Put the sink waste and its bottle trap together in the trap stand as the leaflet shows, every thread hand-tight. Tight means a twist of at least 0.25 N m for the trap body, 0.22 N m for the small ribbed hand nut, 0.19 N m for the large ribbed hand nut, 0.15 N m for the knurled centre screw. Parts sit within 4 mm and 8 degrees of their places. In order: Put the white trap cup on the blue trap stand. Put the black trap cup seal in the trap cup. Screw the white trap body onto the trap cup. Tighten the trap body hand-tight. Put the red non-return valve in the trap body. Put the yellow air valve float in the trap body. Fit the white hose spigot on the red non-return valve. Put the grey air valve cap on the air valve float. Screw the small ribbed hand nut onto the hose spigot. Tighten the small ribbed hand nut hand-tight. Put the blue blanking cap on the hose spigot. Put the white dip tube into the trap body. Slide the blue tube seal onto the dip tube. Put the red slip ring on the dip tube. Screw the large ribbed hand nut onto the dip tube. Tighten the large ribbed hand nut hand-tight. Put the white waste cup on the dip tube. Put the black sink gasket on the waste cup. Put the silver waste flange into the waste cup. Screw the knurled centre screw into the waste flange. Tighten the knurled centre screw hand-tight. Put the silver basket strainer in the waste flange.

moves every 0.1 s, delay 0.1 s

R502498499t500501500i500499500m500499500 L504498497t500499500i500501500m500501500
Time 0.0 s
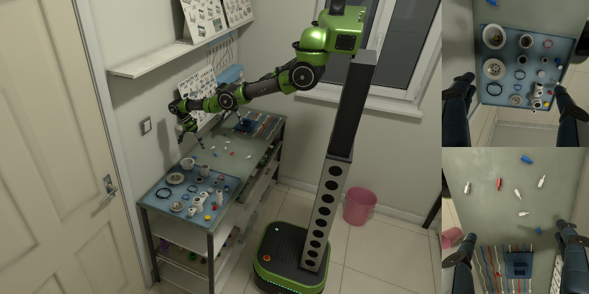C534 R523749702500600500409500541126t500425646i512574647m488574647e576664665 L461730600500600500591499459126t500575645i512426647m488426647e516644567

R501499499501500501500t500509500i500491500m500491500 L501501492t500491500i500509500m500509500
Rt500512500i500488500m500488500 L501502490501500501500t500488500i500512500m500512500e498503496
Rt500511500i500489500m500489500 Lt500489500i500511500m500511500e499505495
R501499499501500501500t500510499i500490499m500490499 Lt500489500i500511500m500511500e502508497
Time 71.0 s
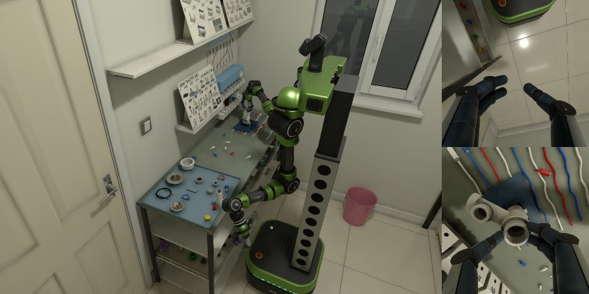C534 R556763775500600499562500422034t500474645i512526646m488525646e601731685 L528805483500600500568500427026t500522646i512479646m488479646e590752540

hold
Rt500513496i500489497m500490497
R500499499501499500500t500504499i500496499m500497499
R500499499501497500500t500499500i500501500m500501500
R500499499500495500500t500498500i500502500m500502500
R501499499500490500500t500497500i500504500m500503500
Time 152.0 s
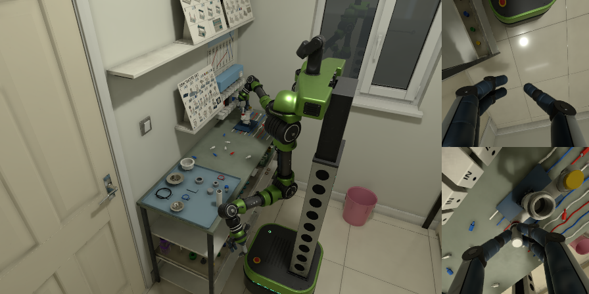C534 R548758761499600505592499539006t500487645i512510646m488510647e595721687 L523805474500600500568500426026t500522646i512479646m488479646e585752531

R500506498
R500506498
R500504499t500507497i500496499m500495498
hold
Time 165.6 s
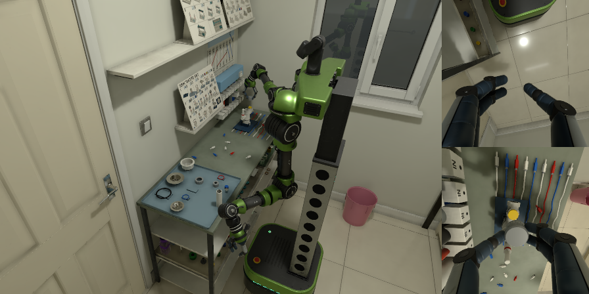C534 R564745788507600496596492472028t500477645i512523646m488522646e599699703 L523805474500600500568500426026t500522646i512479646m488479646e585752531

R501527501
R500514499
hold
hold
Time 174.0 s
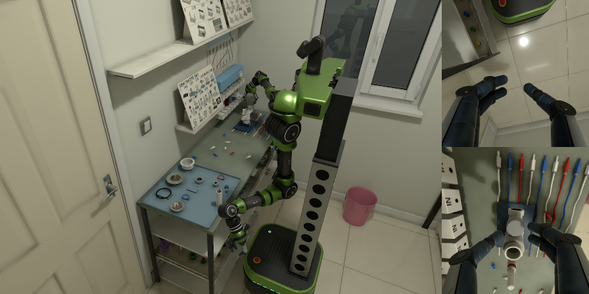C534 R564755790500600501595500470041t500471645i512528646m488528646e601705700 L523805474500600500568500426026t500522646i512479646m488479646e585752531

hold
hold
R500488498t500498500i500502500m500502500
R499476495
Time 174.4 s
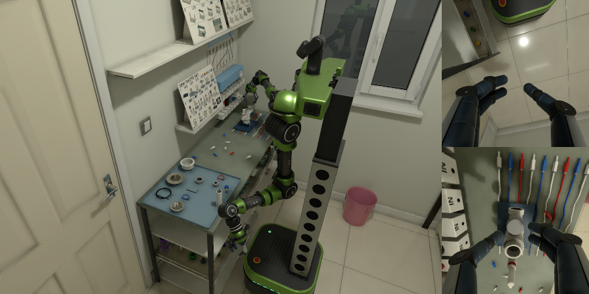C534 R564754790500600501595500470041t500471645i512529646m488529647e601705700 L523805474500600500568500426026t500522646i512479646m488479646e585752531

R494461481500498500500
R488455462500496500500
R481467440500493500500
R476485423500491500500
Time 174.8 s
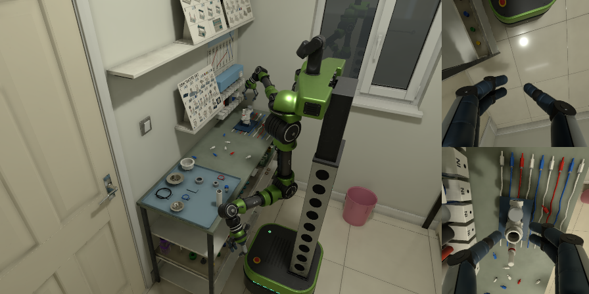C534 R562743784499600501596501472045t500469645i512531646m488530647e601708698 L523805474500600499568499426026t500522646i512479646m488479646e585752531

R472502412499490500500
R471510408499489500500
R471513407499487499500
R471513406499486499500
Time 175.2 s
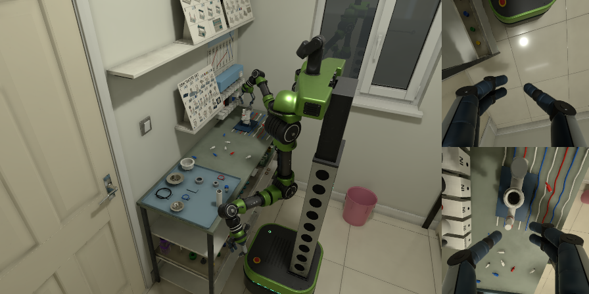C534 R553743758499600502599501483045t500469645i512531646m488530647e598725684 L523805474500600499568499426026t500522646i512479646m488479646e585752531

R471513406499485499500
R470514406499484500500
R470514407499483500500
R470514407499482500500
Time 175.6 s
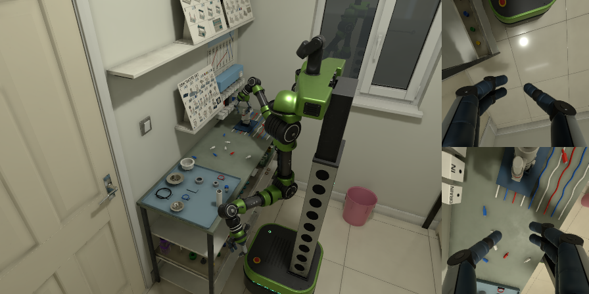C534 R543747730500600502600501499045t500469645i512531646m488530647e596737667 L523805474500600500568499426026t500522646i512479646m488479646e585752531

R471514407499481500500
R471514407498480500500
R471514407498479500500
R471514407499478500500
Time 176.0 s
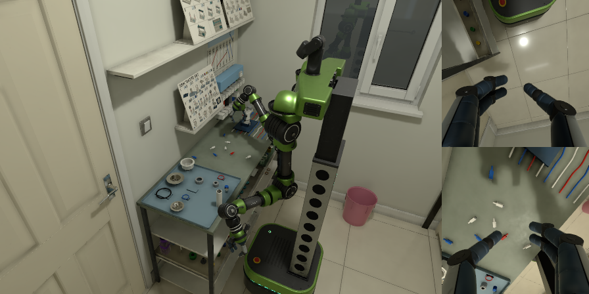C534 R534751701499600501598500519045t500469645i512531646m488530647e596745651 L523805474500600500568499426026t500522646i512479646m488479646e585752531

R471514408499477500500
R471514408499476500500
R471514408499475500500
R471514408499475500500
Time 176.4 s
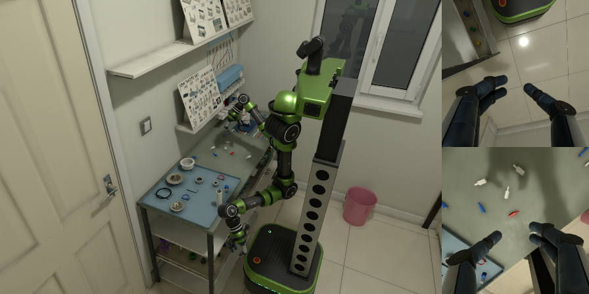C534 R524756673500600501590500543045t500469645i512531646m488530647e597749639 L523805474500600500568499426026t500522646i512479646m488479646e585752531

R471514408499475500500
R471515408499475500500
R470515408499475500500
R470515407499475500500
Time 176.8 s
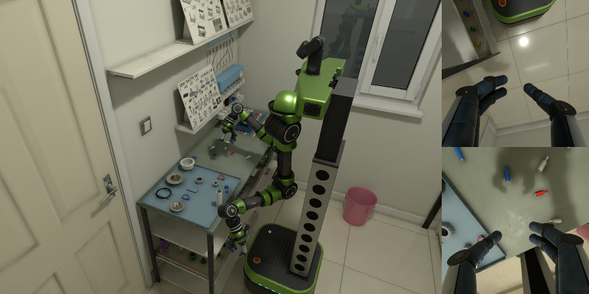C534 R515760644500600501576499565045t500469645i512531646m488530647e597750630 L523805474500600500568499426026t500522646i512479646m488479646e585752531

R470514407499476500500
R471514407499477501500
R471514408499478501500
R472517410498479501500
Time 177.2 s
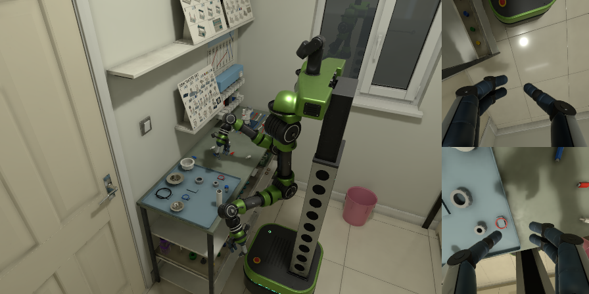C534 R505765616500600501557499582045t500469645i512531646m488530647e592749624 L523805474500600500568499426026t500522646i512479646m488479646e585752531

R475528421498482500500
R480540435499486500500
R488544457499491500500
R494541476499495501500
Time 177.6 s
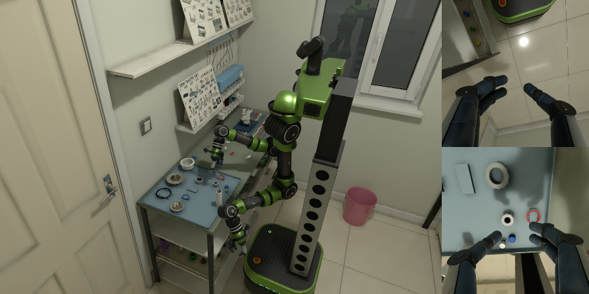C534 R497774592501600501540499592045t500469645i512531646m488530647e585746617 L523805474500600500568500426026t500522646i512479646m488479646e585752531

R498528490
R500516496
hold
hold
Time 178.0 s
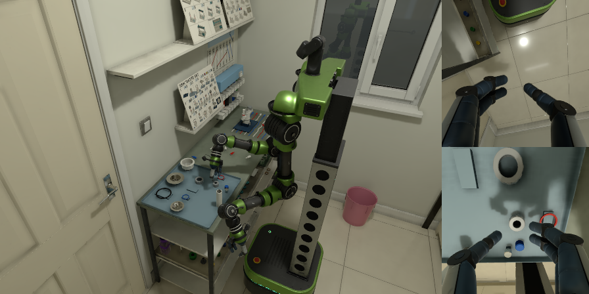C534 R496782588500600500537500593045t500469645i512531646m488530647e585746616 L523805474500600500568500426026t500522646i512479646m488479646e585752531

hold
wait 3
R502500502
hold
hold
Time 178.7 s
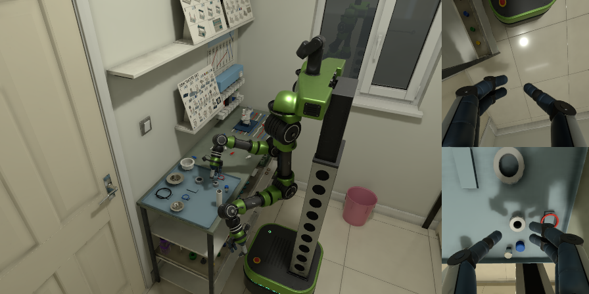C534 R496783588500600500537500593045t500469645i512531646m488530647e586747616 L523805474500600500568500426026t500522646i512479646m488479646e585752531

hold
R501499501
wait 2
R501506500502500499500
R501513500503500499500
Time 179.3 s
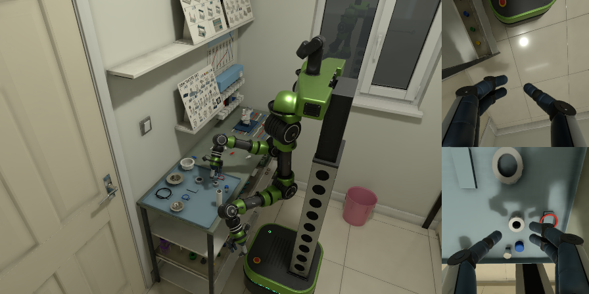C534 R496783588500600500538500593045t500469645i512531646m488530647e586747616 L523805474500600500568500426026t500522646i512479646m488479646e585752531

R501521500503500499500
R501525501
R502525500
R502522500501500500500
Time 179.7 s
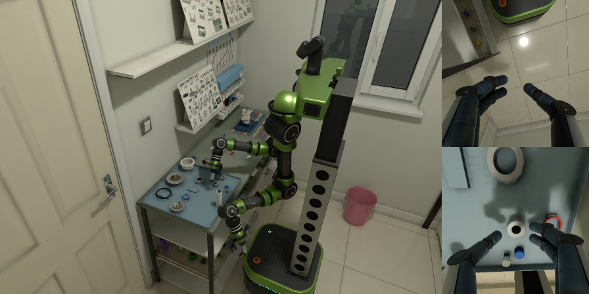C534 R496789588501600503537497593045t500469645i512531646m488530647e586747615 L523805474500600500568500426026t500522646i512479646m488479646e585752531

R502515500
hold
hold
hold
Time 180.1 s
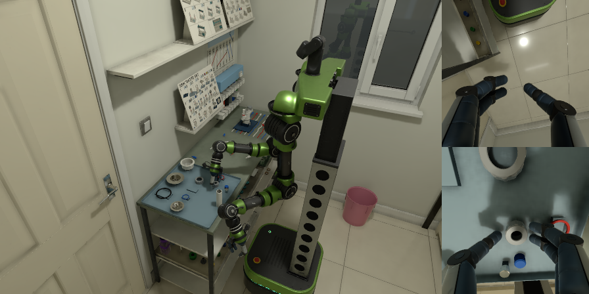C534 R496794588501600503537496593045t500469645i512531646m488530647e587747615 L523805474500600500568500426026t500522646i512479646m488479646e585752531

hold
Rt500504500i500497500m500496500
Ri500496500m500495500
Rt500505500m500495500
Rt500504500i500496500m500495500
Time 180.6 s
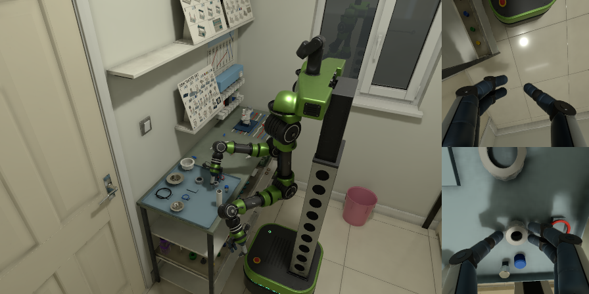C534 R496794588501600503537496593039t500472645i512528646m488527647e587747615 L523805474500600500568500426026t500522646i512479646m488479646e585752531

Rt500504500i500496500m500495500
Rt500504500m500495500
Rt500504500i500496500m500495500
Rt500499500i500496501m500500499
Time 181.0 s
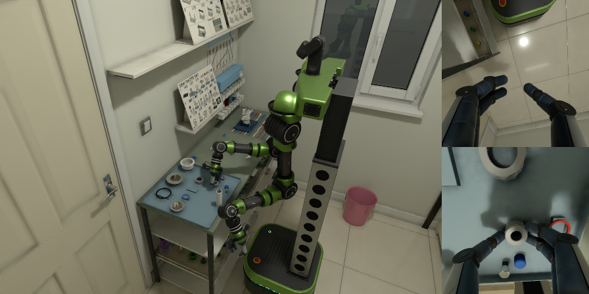C534 R496794588501600503537496593031t500476645i512525646m488523647e587747615 L523805474500600500568500426026t500522646i512479646m488479646e585752531

Rt500499500i500500501
Rt500506498i500497499m500495498
Rt500513496i500494498m500490498
Rt500510497i500495498m500492499
Rt500510497i500494498m500491498
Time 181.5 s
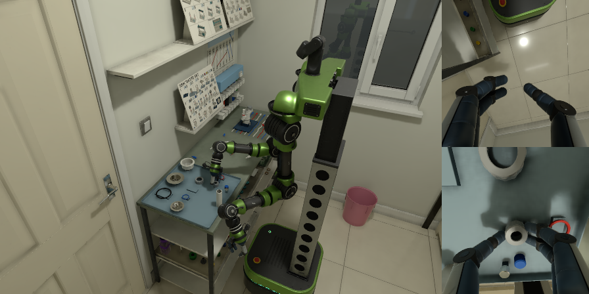C534 R496794588501600503537496593028t500477645i512523646m488522646e587747615 L523805474500600500568500426026t500522646i512479646m488479646e585752531

Rt500510497i500493497m500490497
hold
Ri500493498
hold
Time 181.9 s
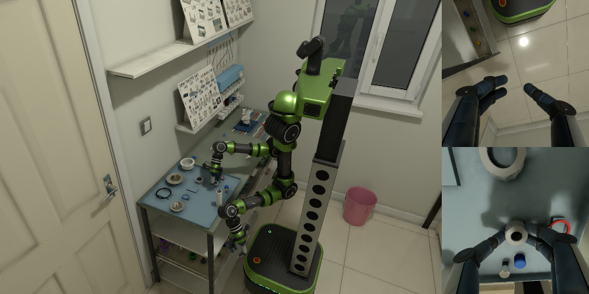C534 R496794588501600503537496593028t500478645i512523646m488522646e587747615 L523805474500600500568500426026t500522646i512479646m488479646e585752531

hold
R501489501
R502479505
R508472525499503500500
R515471548499505500500
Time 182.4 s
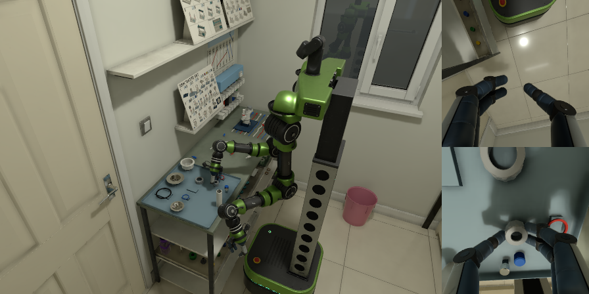C534 R496792588501600503537496593028t500478645i512523646m488522646e587747615 L523805474500600500568500426026t500522646i512479646m488479646e585752531

R522473569499508500500
R525475579500510500500t500512497i500492498m500489497
R527475584500512499500t500513496i500491497m500487496
R527476585500513499500t500515495i500489497m500486496
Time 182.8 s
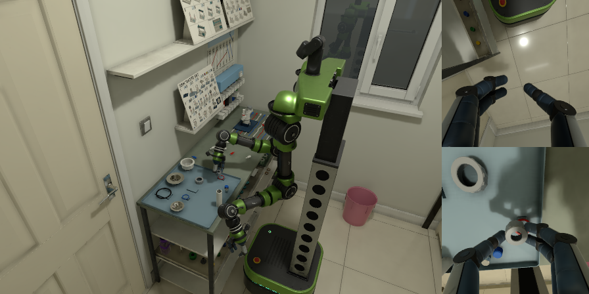C534 R501783606501600502544498590027t500478645i512523646m488522646e592749621 L523805474500600500568500426026t500522646i512479646m488479646e585752531

R528476586500514499500
R527476586500514499500
R527476586500515499500
R528476586500515499500
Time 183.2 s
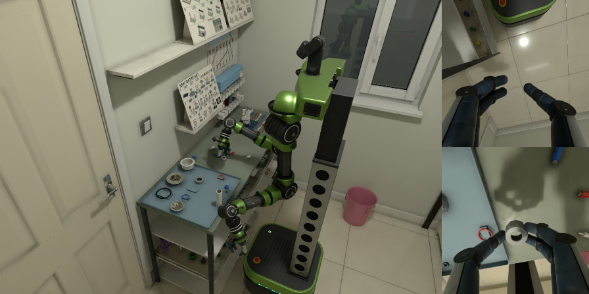C534 R509776632502600501556498582027t500478645i512522646m488521646e597750626 L523805474500600500568500426026t500522646i512479646m488479646e585752531

R528476586500515499500
R528476586501515499500
R527476586501515500500
R527476586502515502500
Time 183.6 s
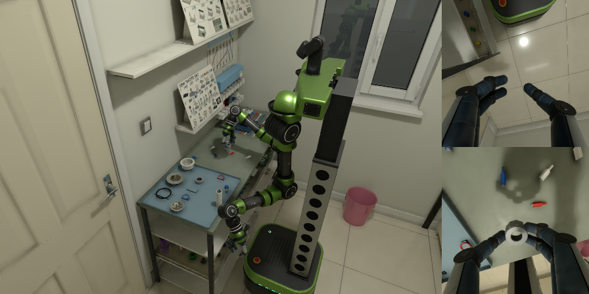C534 R518768659502600500569499572027t500478645i512522646m488521646e597749634 L523805474500600500568500426026t500522646i512479646m488479646e585752531

R528476586506514508500
R529476585511513513500
R529475585512512513500
R529475584511512510500
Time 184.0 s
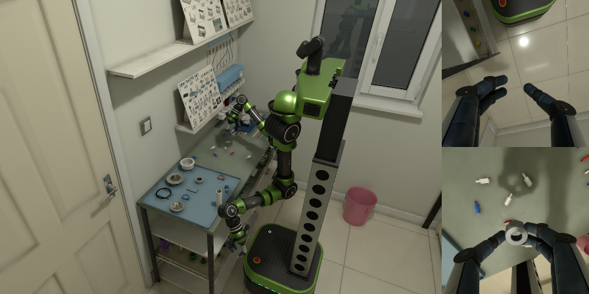C534 R526761686496600504579501561027t500478645i512522646m488521646e597748643 L523805474500600500568500426026t500522646i512479646m488479646e585752531

R528475585509511506500
R527476585508510504500
R527476585506509501500
R527476585504509499500
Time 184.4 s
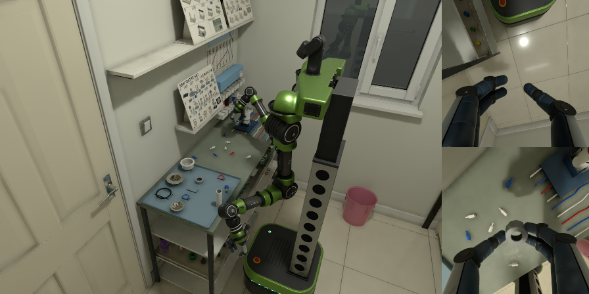C534 R534754713488598515586503551027t500478645i512522646m488521646e598745653 L523805474500600500568500426026t500522646i512479646m488479646e585752531

R527475585502508498500
R527476584500507497500
R526481582495505494500
R523488577489505491500
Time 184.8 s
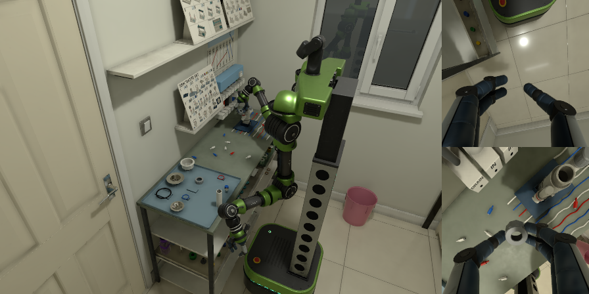C534 R543747740491598518590501543027t500478645i512522646m488521646e596735670 L523805474500600500568500426026t500522646i512479646m488479646e585752531

R517499556484503489500
R510507532482502489500
R504508512487501492500
hold
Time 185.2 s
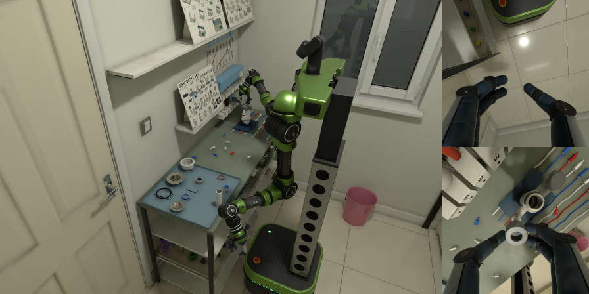C534 R549745760501600504592497540027t500478645i512522646m488521646e594718689 L523805474500600500568500426026t500522646i512479646m488479646e585752531

hold
hold
hold
Rt500514495i500490497m500485495
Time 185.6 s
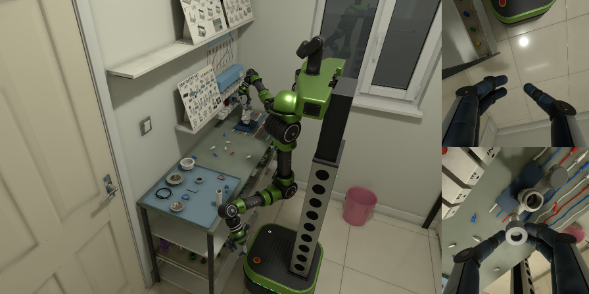C534 R549747761505600497592496539027t500478645i512522646m488521646e593714692 L523805474500600500568500426026t500522646i512479646m488479646e585752531

hold
hold
hold
R500498497
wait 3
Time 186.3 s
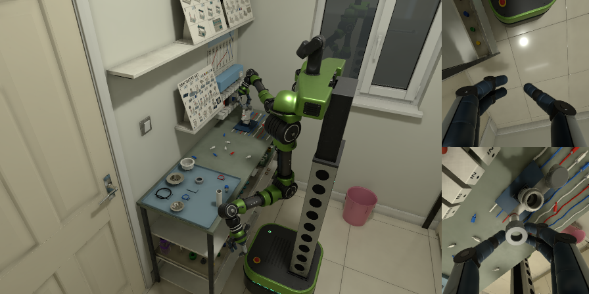C534 R549747761505600498592496539027t500478645i512522646m488521646e593714692 L523805474500600500568500426026t500522646i512479646m488479646e585752531

hold
R500500498
R500501498
R500502498500500499500
R500503499
R500503499
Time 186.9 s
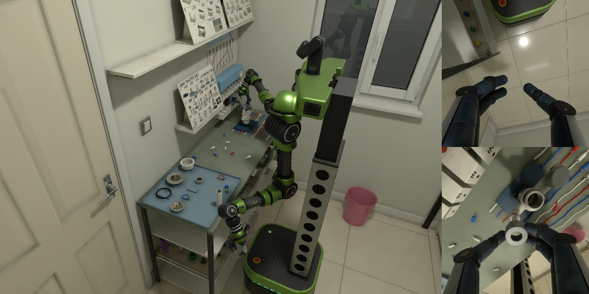C534 R549747760505600497592496539027t500478645i512522646m488521646e592715691 L523805474500600500568500426026t500522646i512479646m488479646e585752531

R500504499
R500504499
R500505498
R501505498
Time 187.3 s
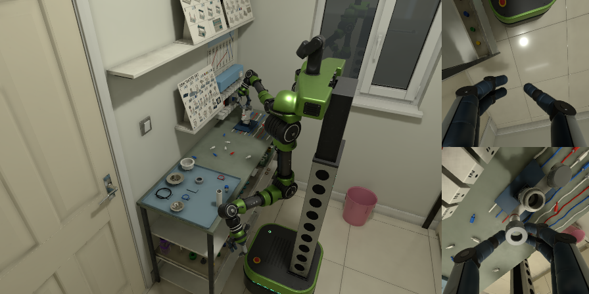C534 R549749760506600497592496539027t500478645i512522646m488521646e592715691 L523805474500600500568500426026t500522646i512479646m488479646e585752531

R501505498
R501505499
R501505499
R500506499
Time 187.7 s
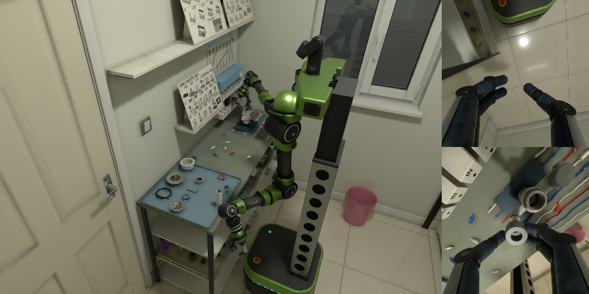C534 R549751760506600497592496539027t500478645i512522646m488521646e593715691 L523805474500600500568500426026t500522646i512479646m488479646e585752531

R500506499
R500506499
R500506499
R501506498
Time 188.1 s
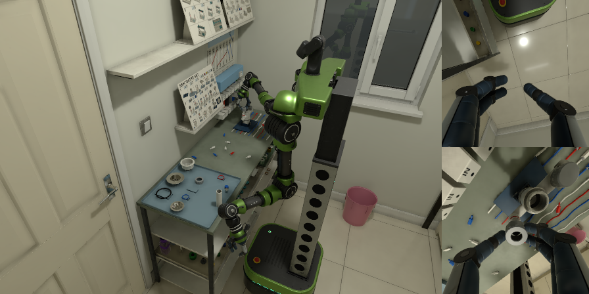C534 R549753761506600497592495539027t500478645i512522646m488521646e593716690 L523805474500600500568500426026t500522646i512479646m488479646e585752531

R501506498
R501506498
R501506499t500513496m500485494
R500506499
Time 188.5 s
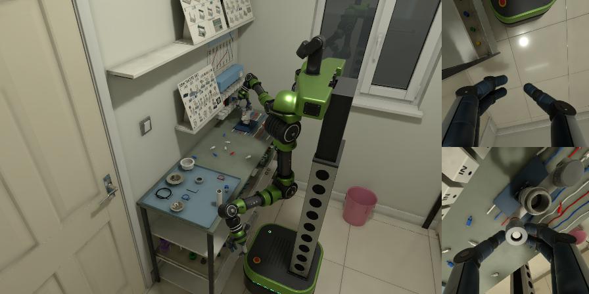C534 R549755760506600497592496539027t500478645i512522646m488521646e593716690 L523805474500600500568500426026t500522646i512479646m488479646e585752531

R500506499
R500506498
R500506498
R501506499
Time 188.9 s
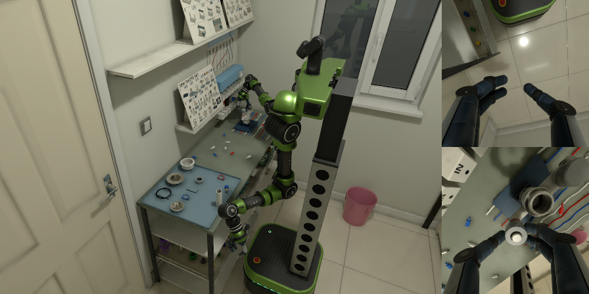C534 R549758760506600497592496539027t500478645i512522646m488521646e593717690 L523805474500600500568500426026t500522646i512479646m488479646e585752531

R501506499
R501506499
R501506499
R500506499
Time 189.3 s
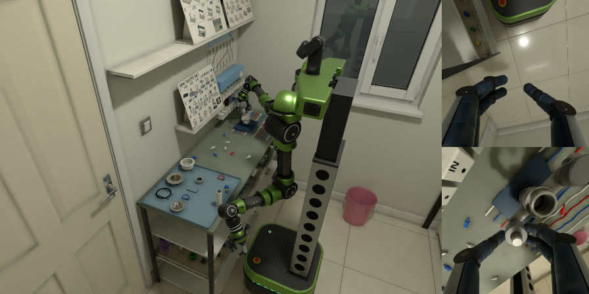C534 R549760760506600497592496539027t500478645i512522646m488521646e593717689 L523805474500600500568500426026t500522646i512479646m488479646e585752531

R500506499
R500506498
R500506498
R501505499
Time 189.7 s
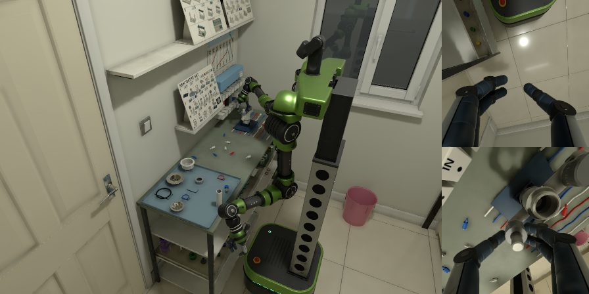C534 R549762760506600497592496539027t500478645i512522646m488521646e593717689 L523805474500600500568500426026t500522646i512479646m488479646e585752531

hold
R501501499
R501499499
hold
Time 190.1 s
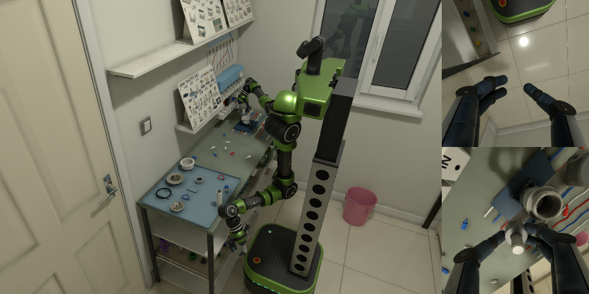C534 R549763760506600497592496539027t500478645i512522646m488521646e593718689 L523805474500600500568500426026t500522646i512479646m488479646e585751531

hold
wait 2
R500499499
R501499499500513500500t500518494i500487496m500482493
R501499500500536499500t500519493
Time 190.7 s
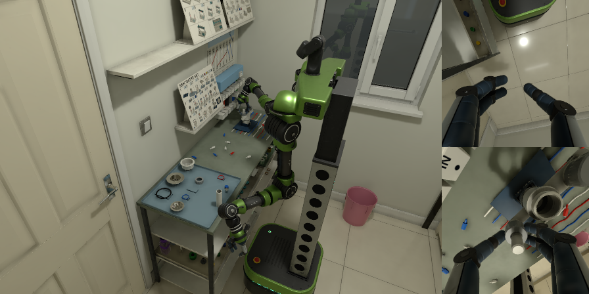C534 R549763760506600497592496539027t500478645i512522646m488521646e593718689 L523805474500600500568500426026t500522646i512479646m488479646e585752531

R503499500500558499500
R503499499500572500500i500487496m500481493
R503499498501578500500
R502499498501580501500
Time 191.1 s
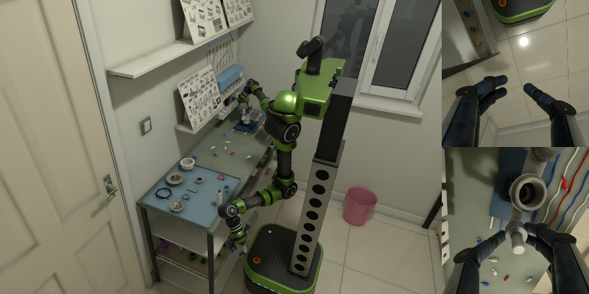C534 R549763761505600494599494492026t500478645i512522646m488521646e595724684 L523805474500600500568500426026t500522646i512479646m488479646e585752531

R501499499501567501500
R500499500502544501500
hold
R500499499501509500500
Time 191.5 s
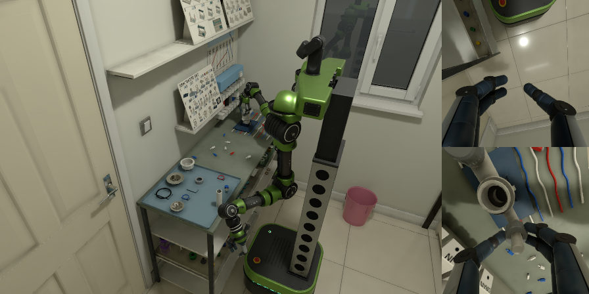C534 R550763760499600493565495424026t500478645i512522646m488521646e596731676 L523805474500600500568500426026t500522646i512479646m488479646e585752531

hold
hold
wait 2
R501499499500498500500t500509497i500493498m500490497
R501499499500497500500t500501500i500499500m500499500
